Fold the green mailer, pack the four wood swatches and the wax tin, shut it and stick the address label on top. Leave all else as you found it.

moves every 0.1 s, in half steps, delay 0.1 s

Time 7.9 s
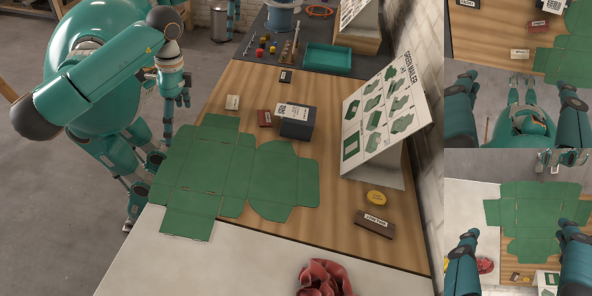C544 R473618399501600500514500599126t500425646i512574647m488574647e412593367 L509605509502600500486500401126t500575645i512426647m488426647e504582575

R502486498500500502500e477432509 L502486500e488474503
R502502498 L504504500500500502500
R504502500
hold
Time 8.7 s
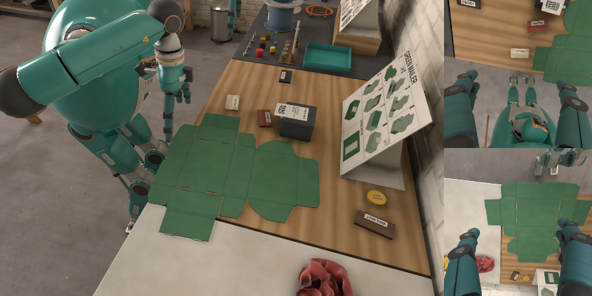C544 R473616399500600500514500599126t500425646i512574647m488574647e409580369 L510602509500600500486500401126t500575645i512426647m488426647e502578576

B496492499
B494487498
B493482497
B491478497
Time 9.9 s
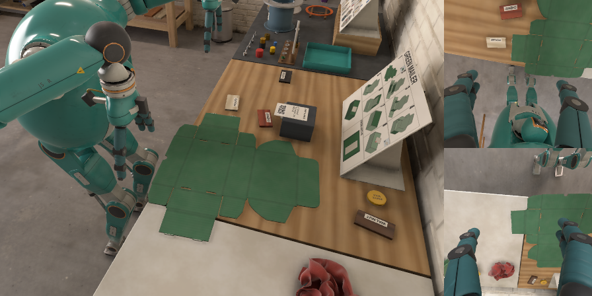C544 R452616368500600500517500599126t500425646i512574647m488574647e388580342 L491602478500600500483500401126t500575645i512426647m488426647e487577546

B483463495
R500500500 B484463495
B485465496
B485467496
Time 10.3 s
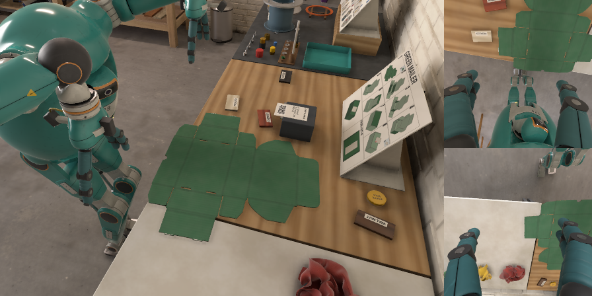C544 R441616353500600500518500598126t500425646i512574647m488574647e376580327 L481602462500600500482500402126t500575645i512426647m488426647e478577530

B486471496
B488474496
B490477497
B492481498
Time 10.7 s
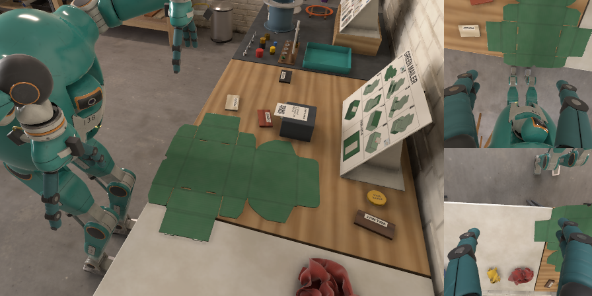C544 R431616341500600500519500598126t500425646i512574647m488574647e366581315 L473602449500600500481500402126t500575645i512426647m488426647e470577517

B493485498
B495489499
B497494499
hold
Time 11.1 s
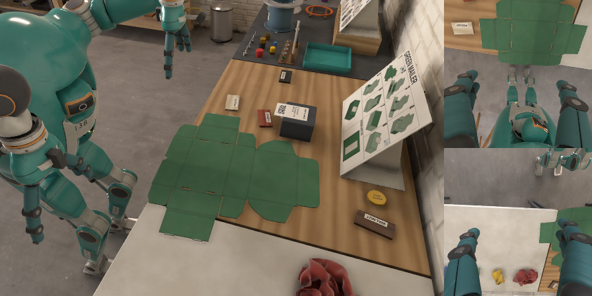C544 R427616335500600500520500598126t500425646i512574647m488574647e361581309 L470602443500600500480500402126t500575645i512426647m488426647e466577510

hold
hold
hold
hold
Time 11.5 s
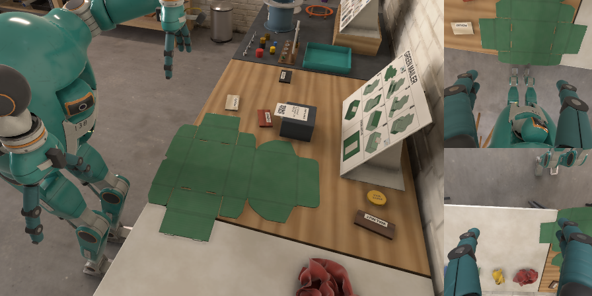C544 R427616335500600500520500598126t500425646i512574647m488574647e361581309 L470602443500600500480500402126t500575645i512426647m488426647e466577510

hold
hold
L514534495t500497500i500503500m500503500e497496510
L531566490t500496501i500503501m500503501e495490518
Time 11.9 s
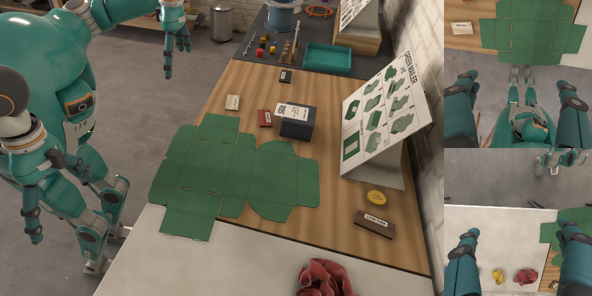C544 R427616335500600500520500598126t500425646i512574647m488574647e361580309 L470603443500600500480500402126t500575645i512426647m488426647e466577510

L537582490t500486504i500511503m500511503e495492518
Re502504500 L537582490t500494500i500506500m500506500e503512508
L535582490t500491499i500510499m500510499e508532503
Re502506498 L531588490t500495497i500507498m500507498
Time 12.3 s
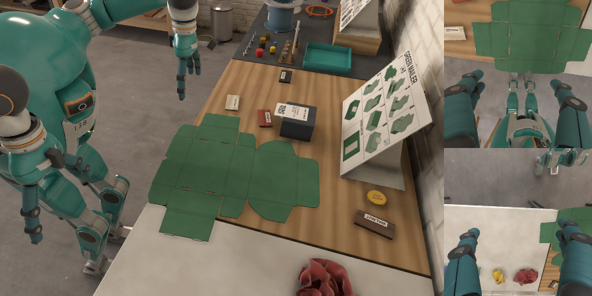C544 R427616335500600500520500598126t500425646i512574647m488574647e360580309 L478621441500600500480500402112t500565647i512435648m488435648e465577512

L529578490t500494499i500509499m500509499
L529586492t500494499i500510499m500510499
L529578490t500493500i500510500m500510500
L529580490t500493500
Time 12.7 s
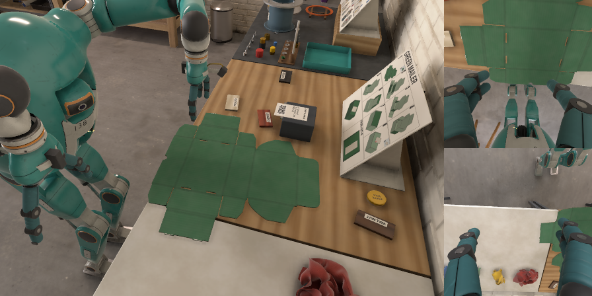C544 R427616335500600500520500598126t500425646i512574647m488574647e361580309 L484638439500600500480500402094t500557646i512447646m488447646e468587511

L531580490t500493500i500505500m500505500
L535582492t500493500i500509500m500509500
L535584492t500492500i500511500m500511500
L530578494t500492500i500505500m500505500
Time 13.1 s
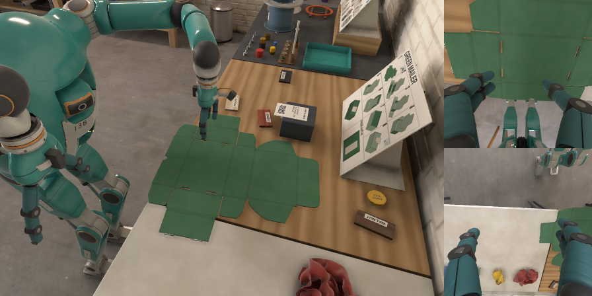C544 R427616335500600500520500598126t500425646i512574647m488574647e361580309 L491656437500600500480500402077t500549646i512455647m488455647e469596508

L516548495t500492500i500505500m500505500
L504516498t500499500i500504500m500504500
Lt500489499i500514499m500514499
Lt500497500i500502500m500502500
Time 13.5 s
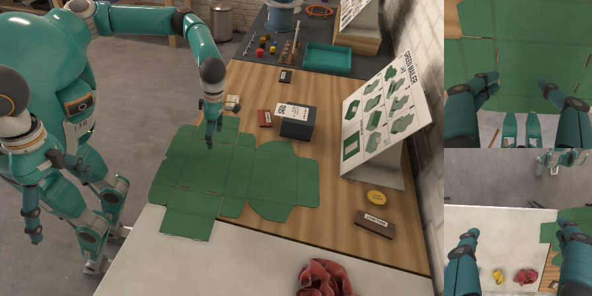C544 R427616335500600500520500598126t500425646i512574647m488574647e361580309 L494665436500600500480500402063t500542646i512462647m488462647e469602506

Lt500487498i500507499m500507499
R502502500 Lt500502500i500494500m500494500
R502506500500502500500
R504512500502504498500e504514496
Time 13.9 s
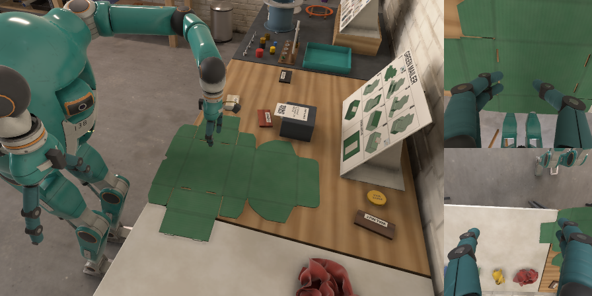C544 R427616335500600500520500598126t500425646i512574647m488574647e361580309 L494665436500600500480500402051t500535645i512466646m488466646e469602506

R510520503502508498500e509524493
R514524505504510498500e511524493
R517530509504510496500e513528493
R519536511504510496500e516532493
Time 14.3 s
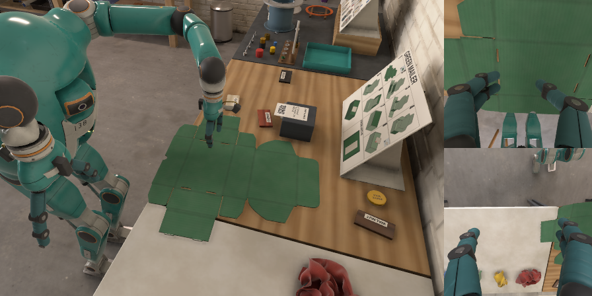C544 R429620336502600502526497597126t500425646i512574647m488574647e362584308 L494664436500600500480500402059t500539645i512462646m488462646e469602506

R525542518504512496500e522536493
R530544526506512496500e530540494
R534548534506510496500e536542494
R537546545504510496500e542538499
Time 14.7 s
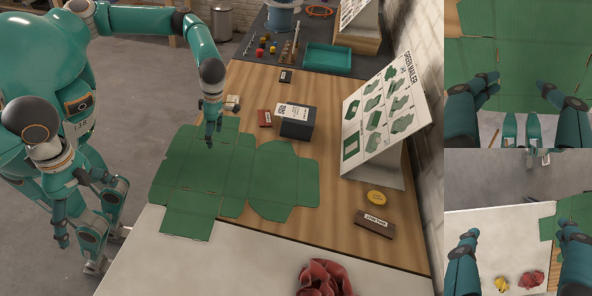C544 R435629340505600506534493594126t500425646i512574647m488574647e367592306 L494664436500600500480500402059t500539645i512462646m488462646e469602506

R538552555506508496500e552540503
R540544565504506494500e554532506
R539544575504504494500e563528512
R537544583e571528517
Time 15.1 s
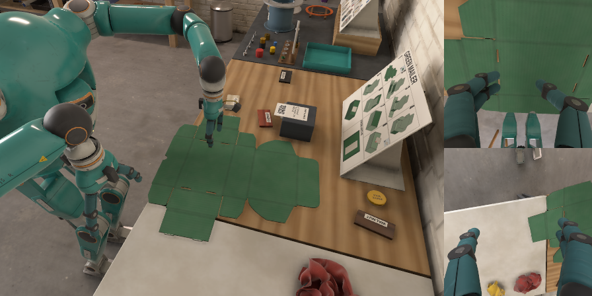C544 R444640353507599508539489592126t500425646i512574647m488574647e378599307 L494665436500600500480500402059t500539645i512462646m488462646e469602506

R536534589500500494500e575516521
R530536594500498494500e576510527 Le500496500
R524532596499496492500e576504531
R520522596497494490500e576492537
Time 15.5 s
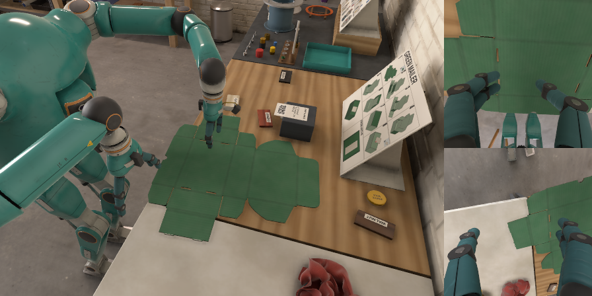C544 R451648372511599509538488592126t500425646i512574647m488574647e394604311 L494665436500600500480500402059t500539645i512462646m488462646e469602506

R510528595497492492500e575490541
R504520586495492492500e569478545
R499520578493492491500e565474546
R495516570493492489500e559468548
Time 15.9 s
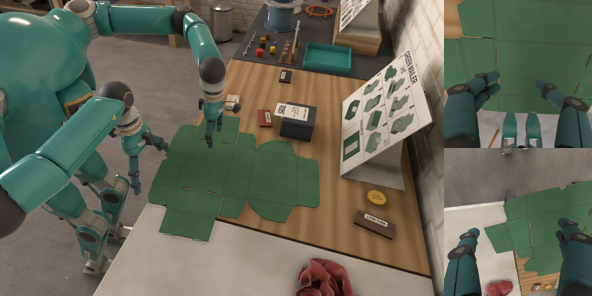C544 R454653392517598505532490594126t500425646i512574647m488574647e411602320 L494664436500600500480500402059t500539645i512462646m488462646e469602506

R492518562493492491500e553468548
R491514551493492491500e545466547
R489514541491492491500e537464545
R488514533493492491500e533466540 L500502500
